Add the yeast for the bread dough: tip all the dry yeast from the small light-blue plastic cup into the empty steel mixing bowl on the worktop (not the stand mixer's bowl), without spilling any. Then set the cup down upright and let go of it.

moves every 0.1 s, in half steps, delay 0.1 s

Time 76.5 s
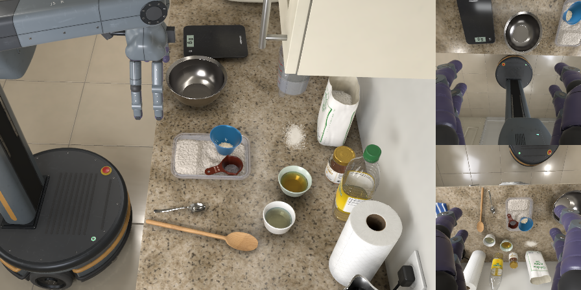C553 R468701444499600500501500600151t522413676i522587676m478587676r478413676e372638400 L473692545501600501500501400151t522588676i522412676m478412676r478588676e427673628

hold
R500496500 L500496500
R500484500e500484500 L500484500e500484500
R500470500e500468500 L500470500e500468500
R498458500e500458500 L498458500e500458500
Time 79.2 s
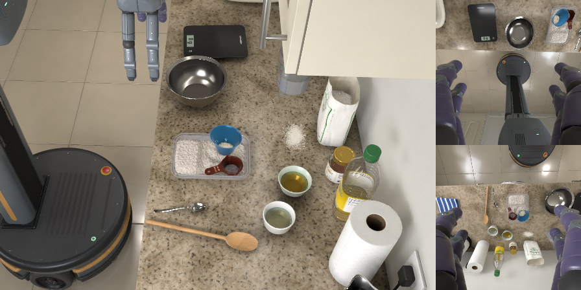C553 R469671442500600501502499600151t522413676i522587676m478587676r478413676e371609399 L473662545501600501500501400151t522588676i522412676m478412676r478588676e427643628

R499496474501502496500
R498498470501504496500
R501496463501504496500
R500498459503504495500
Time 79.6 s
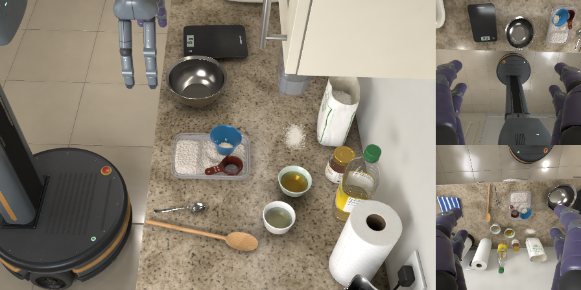C553 R469670435504600502504498600151t522413676i522587676m478587676r478413676e367612396 L473662545501600501500501400151t522588676i522412676m478412676r478588676e427643628

R500500457503504493500
R500502455503504493500
R499504451503504493500e480534471
R498506449503504493500
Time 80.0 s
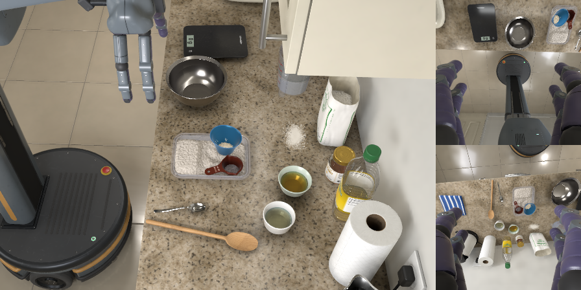C553 R469670426509600505507495600151t522413676i522587676m478587676r478413676e362619390 L473662545501600501500501400151t522588676i522412676m478412676r478588676e427643628

R499510451505504493500
R499514451505502493500
R501518451505502493500e485548472
R502522455505502495500
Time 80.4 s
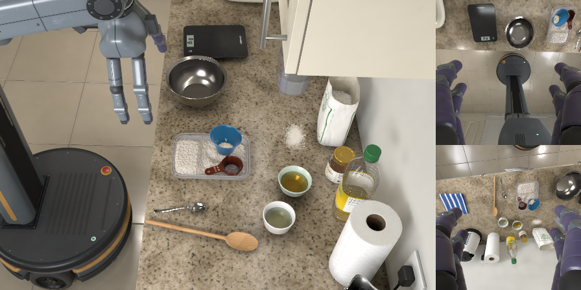C553 R469673415515599508508490599151t522413676i522587676m478587676r478413676e358629384 L473662545501600501500501400151t522588676i522412676m478412676r478588676e427643628

R502526457505502495500e489552476
R505530460505502493500
R508534468505500493500e495560476
R512536475505498493500e502564479
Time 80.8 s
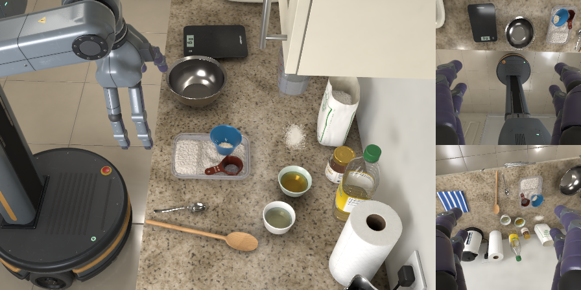C553 R470679406520597513509485598151t522413676i522587676m478587676r478413676e356642378 L473662545501600501500501400151t522588676i522412676m478412676r478588676e427643628

R515540481505496495500e507564482
R518544488505494495500e513564483
R522546496505494495500e518566486
R525550505505492495500e525566491
